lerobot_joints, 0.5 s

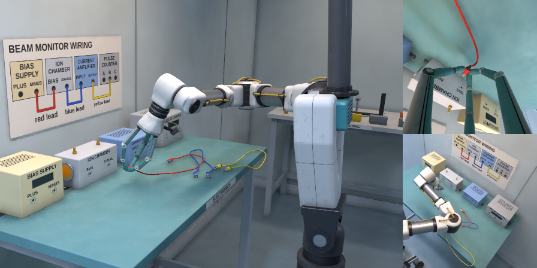R joints 88 39 -84 123 61 -84 -22, 621 -44 62, 42 12 -90, -28 96 0, 5, tips 0 -19 198, 1 2 198, -5 1 200. Torso joints 280. Base. Camera -110 1046 525, 39 -88 -26, -91 -42 4
{"j1.pos": 87.5, "j2.pos": 38.6, "j3.pos": -84.3, "j4.pos": 123.0, "j5.pos": 61.1, "j6.pos": -84.3, "j7.pos": -22.2, "grip.pos": 3, "thumb_x.pos": 0.0, "thumb_y.pos": -19.5, "thumb_z.pos": 197.8, "index_x.pos": 1.4, "index_y.pos": 1.6, "index_z.pos": 198.1, "middle_x.pos": -5.5, "middle_y.pos": 1.4, "middle_z.pos": 199.7, "t1.pos": 280.0, "forward.pos": 0.0, "left.pos": 0.0, "turn_left.pos": 0.0}

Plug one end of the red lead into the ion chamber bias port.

{"j1.pos": 86.8, "j2.pos": 24.4, "j3.pos": -86.7, "j4.pos": 109.5, "j5.pos": 55.5, "j6.pos": -87.5, "j7.pos": -9.9, "grip.pos": 13, "thumb_x.pos": 0.0, "thumb_y.pos": -2.0, "thumb_z.pos": 192.5, "index_x.pos": -22.1, "index_y.pos": -12.3, "index_z.pos": 185.7, "middle_x.pos": 22.5, "middle_y.pos": -12.7, "middle_z.pos": 184.6, "t1.pos": 280.2, "forward.pos": 0.0, "left.pos": 0.1, "turn_left.pos": 0.0}
